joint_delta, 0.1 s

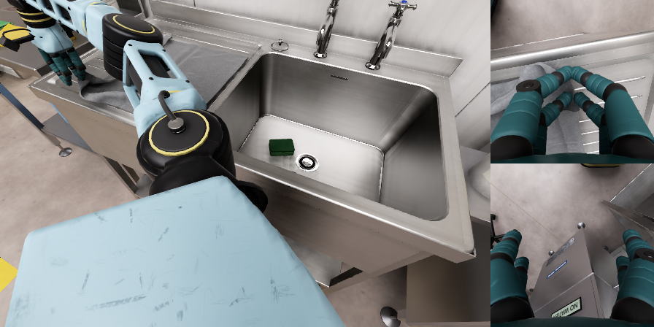R joints 144 54 -126 110 -59 91 136, 418 -242 1033, 0 0 -100, 0 100 0, 112, tips 19 -66 131, 19 66 131, -19 66 131, -19 -66 131. L joints 94 94 62 41 106 100 -8, -183 750 961, -11 4 -99, -58 81 9, 0, tips 19 5 131, 19 -6 133, -19 -7 133, -19 9 132. Torso joints 611. Camera 76 71 1302, 20 56 -80, 94 -34 0

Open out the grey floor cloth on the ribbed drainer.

Rt500500500i500500500m500500500r500500500 L494505499489504503600500t500485492i500524486m500525486r500475487
